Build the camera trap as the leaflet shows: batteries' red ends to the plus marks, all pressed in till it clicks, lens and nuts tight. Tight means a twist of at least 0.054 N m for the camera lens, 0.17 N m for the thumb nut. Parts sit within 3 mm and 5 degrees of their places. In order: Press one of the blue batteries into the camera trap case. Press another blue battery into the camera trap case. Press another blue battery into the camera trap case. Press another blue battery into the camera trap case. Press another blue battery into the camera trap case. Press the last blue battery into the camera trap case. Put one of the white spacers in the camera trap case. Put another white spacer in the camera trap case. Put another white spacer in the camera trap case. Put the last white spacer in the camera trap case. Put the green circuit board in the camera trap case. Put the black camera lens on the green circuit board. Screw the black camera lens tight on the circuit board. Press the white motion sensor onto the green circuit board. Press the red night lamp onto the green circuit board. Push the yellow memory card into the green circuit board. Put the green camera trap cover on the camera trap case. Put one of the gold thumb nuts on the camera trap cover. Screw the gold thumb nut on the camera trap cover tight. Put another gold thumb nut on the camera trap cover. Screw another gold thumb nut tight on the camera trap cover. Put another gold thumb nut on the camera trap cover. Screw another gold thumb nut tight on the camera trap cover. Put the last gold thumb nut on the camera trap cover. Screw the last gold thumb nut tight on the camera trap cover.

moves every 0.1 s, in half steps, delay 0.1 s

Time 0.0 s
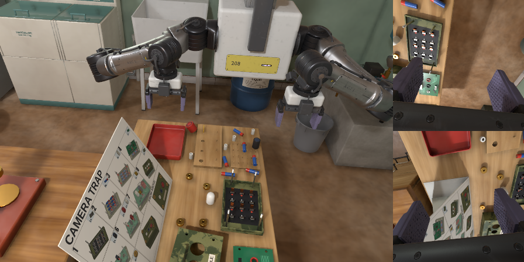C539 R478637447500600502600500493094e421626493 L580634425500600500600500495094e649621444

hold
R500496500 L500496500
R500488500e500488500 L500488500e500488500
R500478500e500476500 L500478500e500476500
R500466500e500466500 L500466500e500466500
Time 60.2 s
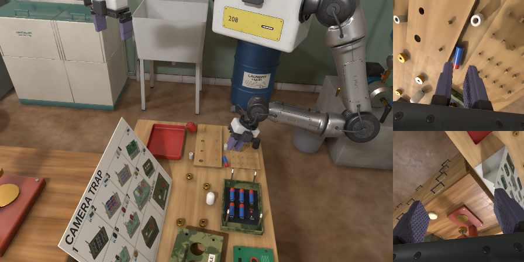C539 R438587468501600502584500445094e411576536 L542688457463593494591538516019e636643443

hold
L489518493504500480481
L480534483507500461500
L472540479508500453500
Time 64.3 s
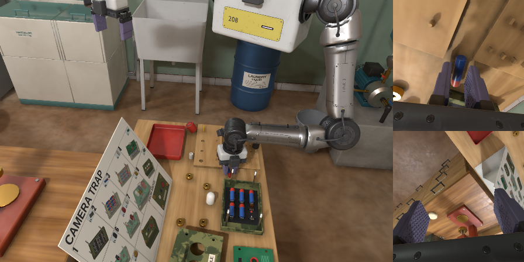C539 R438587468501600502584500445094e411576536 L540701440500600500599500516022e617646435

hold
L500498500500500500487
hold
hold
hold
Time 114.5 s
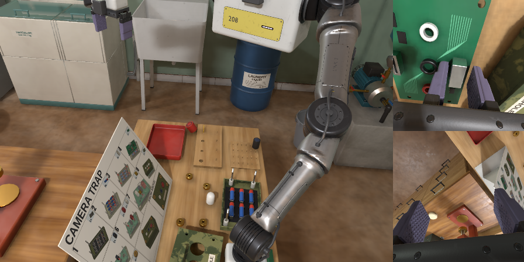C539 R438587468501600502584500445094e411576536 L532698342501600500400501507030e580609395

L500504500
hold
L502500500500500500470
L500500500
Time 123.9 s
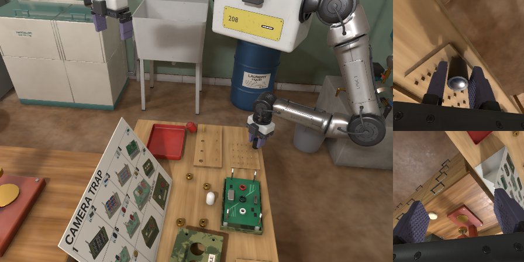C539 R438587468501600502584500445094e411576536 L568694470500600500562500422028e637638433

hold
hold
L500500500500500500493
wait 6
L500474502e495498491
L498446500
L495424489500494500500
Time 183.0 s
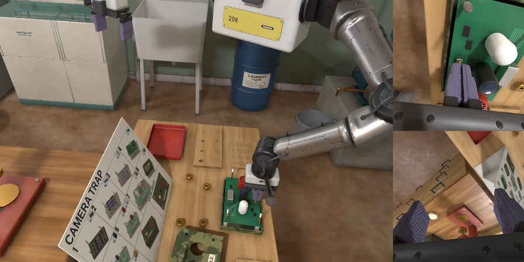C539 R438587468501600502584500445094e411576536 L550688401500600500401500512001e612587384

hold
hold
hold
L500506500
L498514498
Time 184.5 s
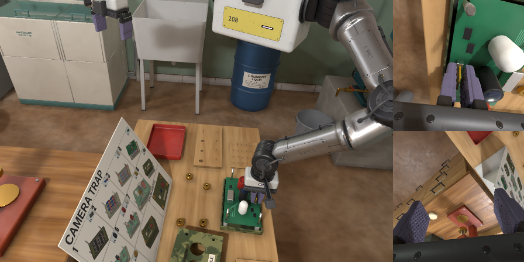C539 R438587468501600502584500445094e411576536 L550690401501600500401501512012e612589384

hold
hold
hold
L500472500
L500446500500500500512
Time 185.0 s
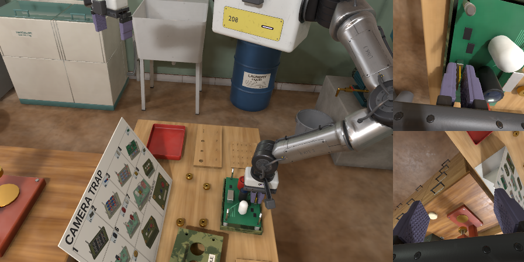C539 R438587468501600502584500445094e411576536 L550689401500600500401500512011e612588384

L497428496498500500500
L487430488496502500500e503456490
L458450463490502501500e475466489
L427474437484502502500e445480489
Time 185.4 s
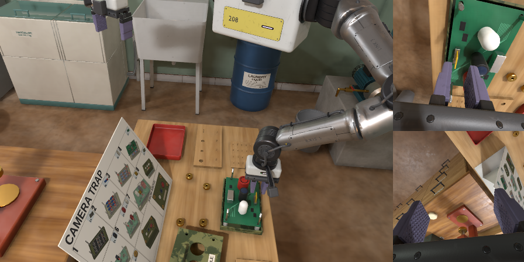C539 R438588468501600502584500445094e411576536 L547676398500600497401501513023e613579382

L407486420481504504500
L403486416481504504500
L405488416479504504500
L409492419480502502500
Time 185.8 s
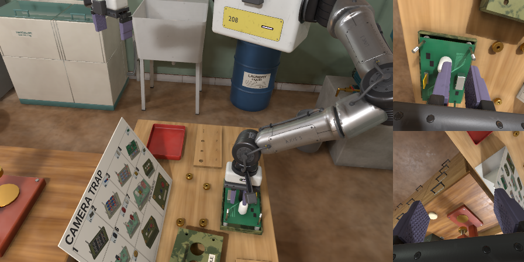C539 R438587468501600502584500445094e411576536 L528673382498599484401500515023e598578381

L411492417479504504500
L414492413479504504500e424504511
L416494411477504503500e424506515
L414494415479504504500e419512520
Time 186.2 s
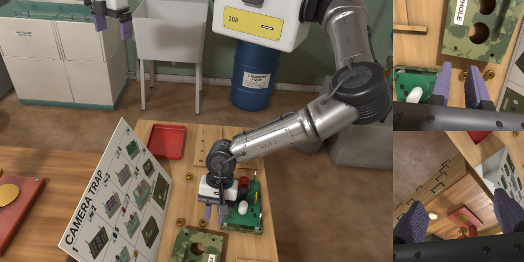C539 R438587468501600502584500445094e411576536 L510671364495595470402500518023e582580384

L417492422481502504500
L424490430481502504500
L447504455488502503500
L474516481494502501500
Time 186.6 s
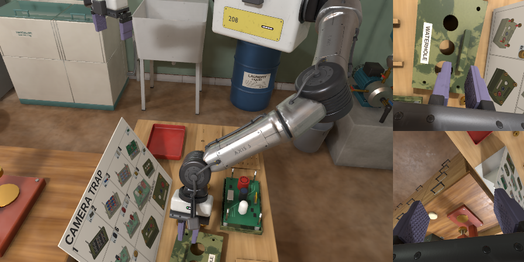C539 R438587468501600502584500445094e411576536 L495670352493591460402500519023e570583388

L495516493
L500508498
hold
hold
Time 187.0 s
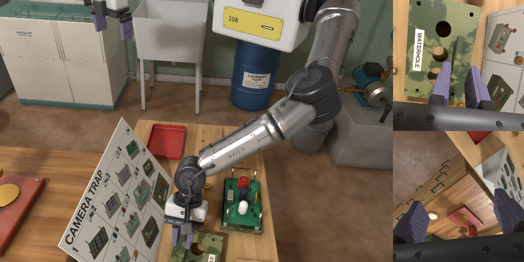C539 R438587468501600502584500445094e411576536 L493672350492591459402500520023e566586390

L499520492
L496538483
L496548481
L496542481
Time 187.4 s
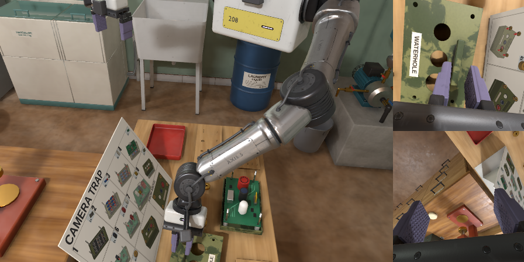C539 R438587468501600502584500445094e411576536 L493678348492591459402500519023e563592394

L498536484
L498530486
L497524490
L499518492
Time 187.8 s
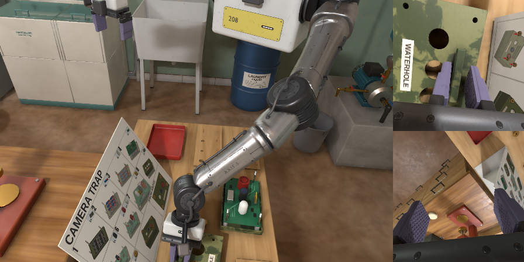C539 R438587468501600502584500445094e411576536 L492685345492591459402500520023e559598399

L498510496
hold
hold
L500500500498500500477
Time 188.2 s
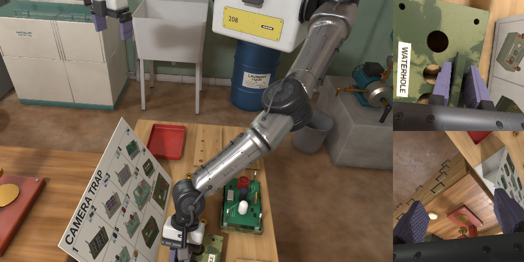C539 R438587468501600502584500445094e411576536 L492686344492591459402500520023e557600400

hold
hold
hold
hold
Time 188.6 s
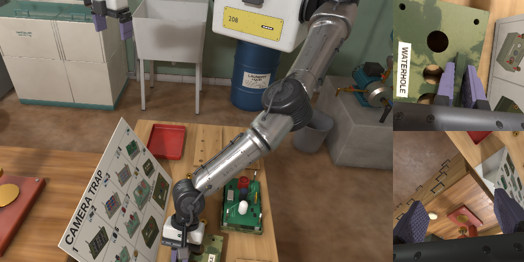C539 R438587468501600502584500445094e411576536 L492686344492591458402501520012e558600400

hold
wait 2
L502472500
L502442500e531444459
L502414496e536424452
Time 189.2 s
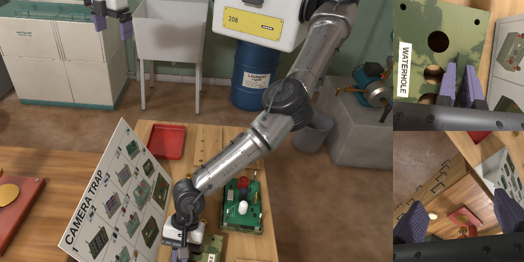C539 R438587468501600502584500445094e411576536 L492683345492591458402500520012e561595396

L502404500e536420456
L508402513e543420457
L521410527e553420460
L540432555500498500500
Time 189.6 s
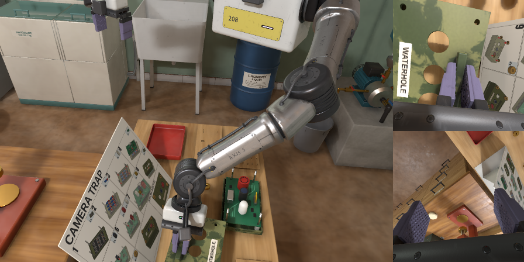C539 R438587468501600502583500445094e411576537 L494665346492590458402500520012e569579387

L555456581500496500500
L564480600502496500500
L570492605502496498500
L572498603500496498500e552486488
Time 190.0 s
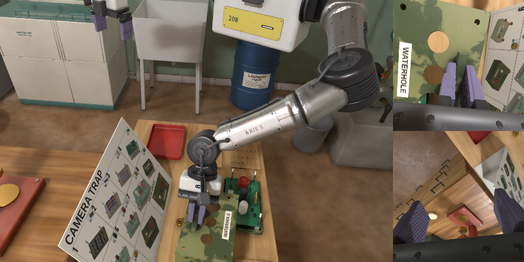C539 R438587468501600502584500445094e411576537 L505657363492590458402500518012e583571382

L572500601500494498500e545488491
L568500603e537496494
L562500604500496500500e529506497
L561500600500496500500e522508499
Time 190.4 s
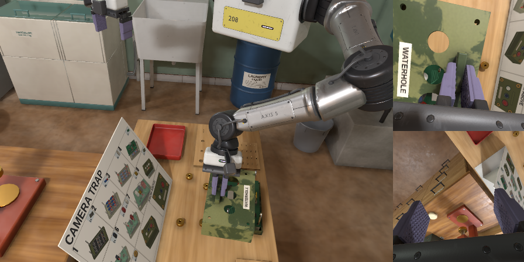C539 R438587468501600502584500445094e411576537 L518657381494590458401500515012e590570381

L559502592
L546520566502496498500
L528542538
L512558516
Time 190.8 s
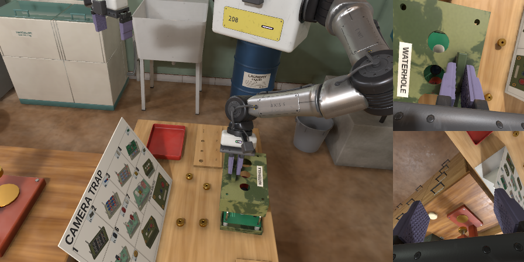C539 R438587468501600502584500445094e411576536 L530659399495591458401500512012e594575381

L503562506
L502562502
L502556502
L502538502
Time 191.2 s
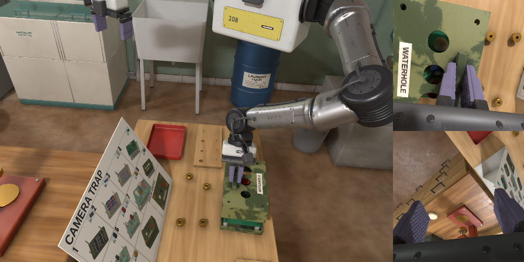C539 R438587468501600502584500445094e411576536 L531672400495591458401500512012e592584383

L502518502e501522506
Le506512503
hold
L500498500
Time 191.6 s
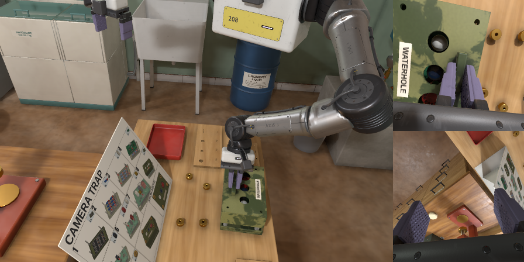C539 R438587468501600502584500445094e411576536 L531676401495591458401500512012e593586384

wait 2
L502498502
L504498502500500500500
hold
L502500500
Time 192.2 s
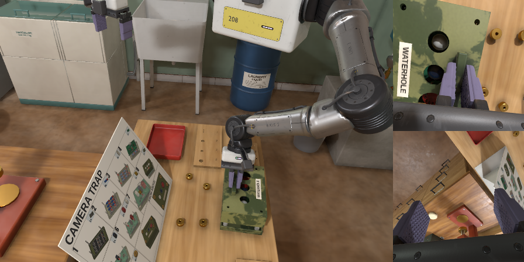C539 R438587468501600502584500445094e411576536 L531676401495591458401500512012e593587384

L500504500
L500506500
L502506500
L500506500
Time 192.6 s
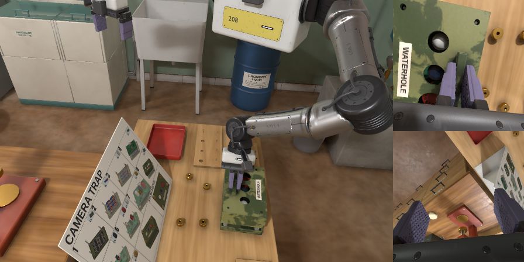C539 R438587468501600502584500445094e411576536 L531677401495591458401500512012e593587384

L500506500
L500506500
hold
L502500500500500500500
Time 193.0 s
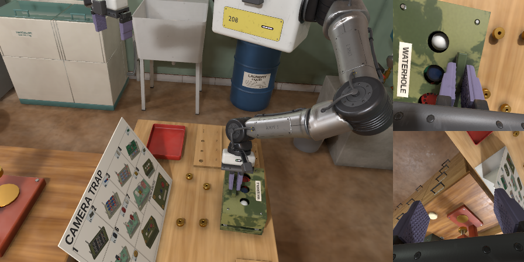C539 R438587468501600502584500445094e411576536 L532679401495591458401500512012e593588384

hold
hold
L498506500
L498512500
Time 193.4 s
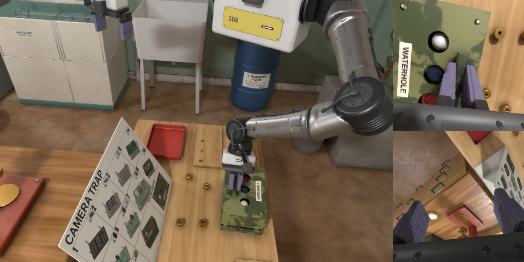C539 R438587468501600502584500445094e411576536 L532679401495591458401500512012e593588384

L498514502
L500510502
L500506500
hold
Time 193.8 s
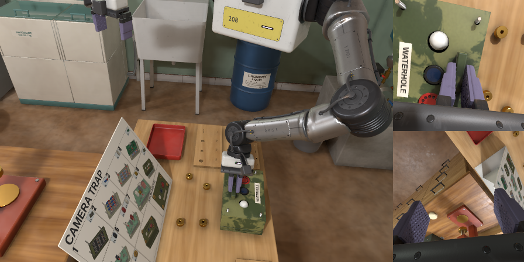C539 R438587468501600502584500445094e411576536 L531681401495591458401500512012e592590385

hold
hold
L500500500502500502514
L500500500502500502507
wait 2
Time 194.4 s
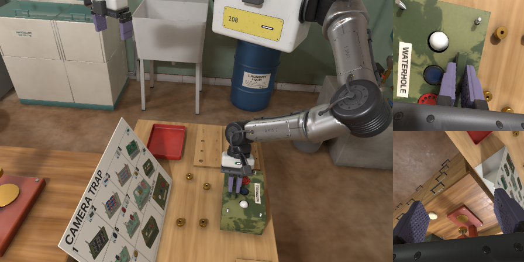C539 R438587468501600502584500445094e411576536 L531681401495591458401500511012e592590385

hold
hold
hold
hold
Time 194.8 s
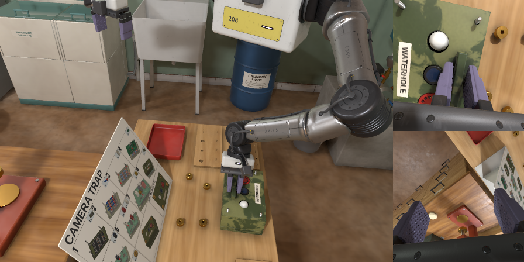C539 R438587468501600502584500445094e411576536 L531682401495591458401499512019e592590385

L500474498
L498452496500500500520
L495448491502490500500
L489466489508476499500
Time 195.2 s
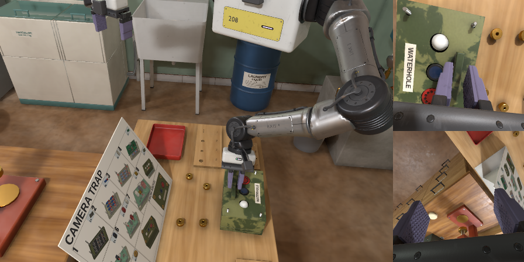C539 R438587468501600502584500445094e411576536 L531674400495591459400499510019e594586383

L474490479518450500500
L460512467524426503500
L450522462527412507500e475528511
L446522461529410512500
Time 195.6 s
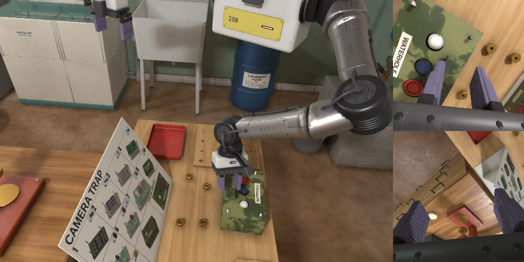C539 R438587468501600502584500445094e411576536 L524675393509596474407499464039e590589385

L444522459526412517500
L444524459522412519500
L448530464518420520500
L455536468512432520500
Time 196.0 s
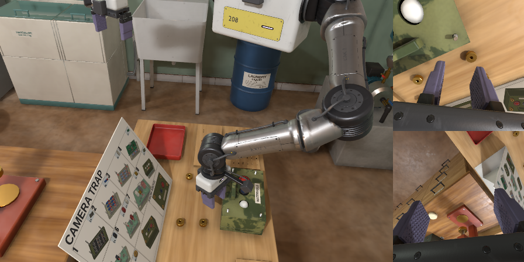C539 R438587468501600502584500445094e411576536 L514680384506600497445501417039e586597388

L472538479507458513500
L487536488501482506500
L497524496500496504500
hold
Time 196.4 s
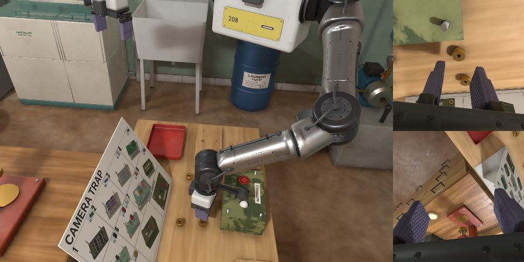C539 R438587468501600502584500445094e411576536 L511687381500600501463501407039e584603391

hold
hold
L498528498e485508506
L498556498
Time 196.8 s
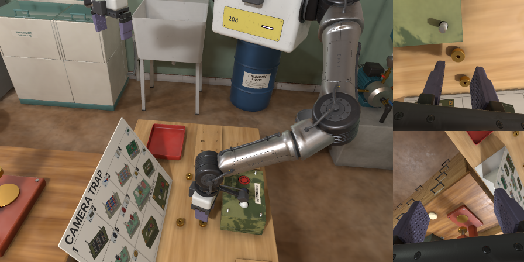C539 R438587468501600502584500445094e411576536 L511689380500600500462500407039e584603391

L498562502
L498548504
L498536500
L498530500
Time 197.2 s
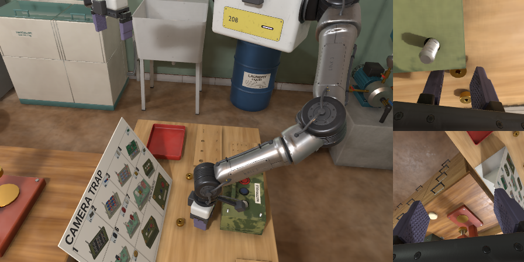C539 R438587468501600502584500445094e411576536 L510699380500600501462501407039e580609396

L500520502
hold
hold
L500498498500500500478
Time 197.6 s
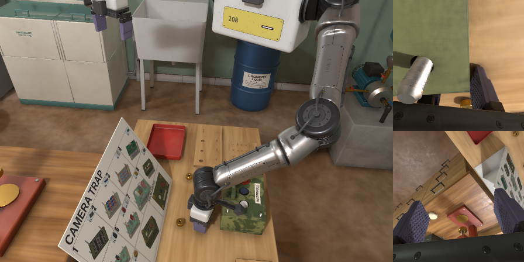C539 R438587468501600502584500445094e411576536 L510702381500600500462500407039e579610397

hold
hold
L500500498
hold
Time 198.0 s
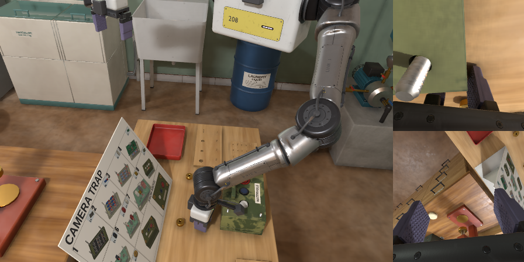C539 R438587468501600502584500445094e411576536 L510702380500600501462500407023e579610397

hold
hold
L500500500500500500494
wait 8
L502472502
L502442504500498500500
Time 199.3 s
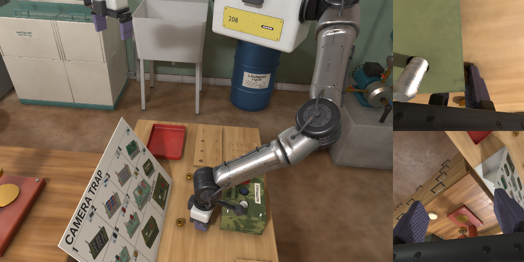C539 R438587468501600502584500445094e411576536 L511702380500600501462500407023e579610397

L505420505500490500500
L508420513500480498500e530454469
L513430524500466498500
L520448535500450500500
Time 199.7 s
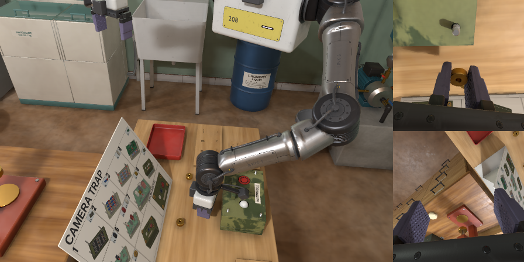C539 R438587468501600502584500445094e411576536 L513685383500600500475500403023e586601390

L532466548502430500500
L541476561502412500500
L542484568500402500500
L542488570500400500500e547520508
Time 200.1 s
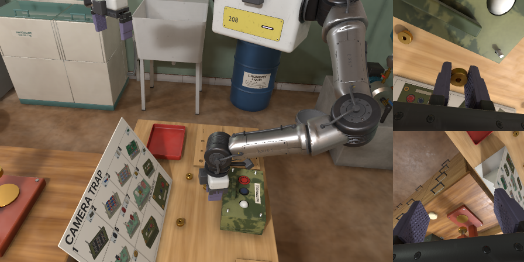C539 R438587468501600502584500445094e411576536 L522679395499600500532500405023e597602389

L540488569502400500500e543522511
L536488567502400500500e539526515
L536490569502400498500
L536490567500400500500
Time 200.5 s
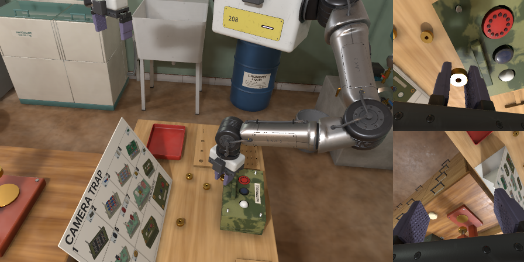C539 R438587468501600502584500445094e411576537 L532676410500600500586500449023e605608392

L539490565500400500500
L539492559500406500500
L527504542500434500500e524526519
L514516522500464500500
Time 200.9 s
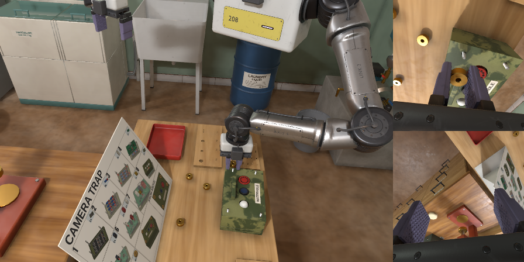C539 R438588468501600502584500445094e411576536 L540675424499600499600501508023e613615397

L503520506
L500516500
L500510500500500500500
hold
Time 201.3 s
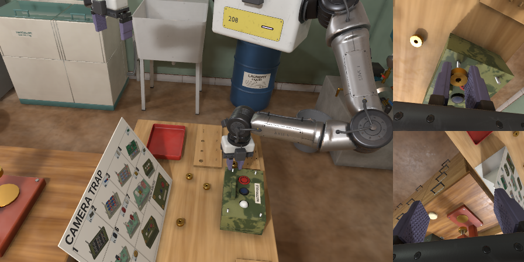C539 R438587468501600502584500445094e411576536 L540678425499600500599501513023e613617398

hold
hold
L500504500
L500510500
L500514502
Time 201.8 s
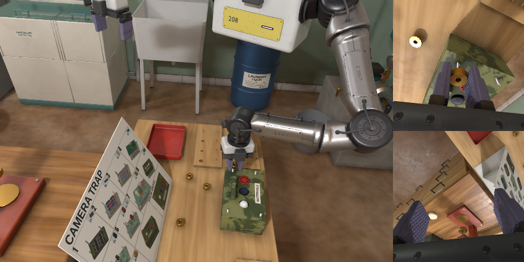C539 R438587468501600502584500445094e411576536 L540679425500600500599501514023e613617399

L500512502
hold
L500502500
hold
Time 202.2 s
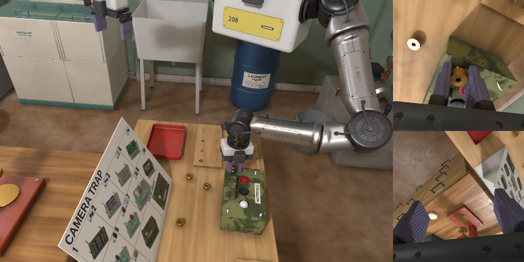C539 R438587468501600502584500445094e411576536 L540681425499600500599501514023e613618399

hold
L500506498
L500510498500508500500
L500508500500550500500
L500502500500596500500e483468476
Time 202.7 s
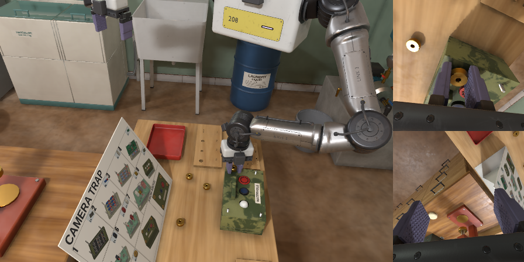C539 R438587468501600502584500445094e411576536 L540682424499600500600501501023e612617399

L500502500500622500500
L500502500500626500500
L500502502500626500500e473460473
L500502502500626500500
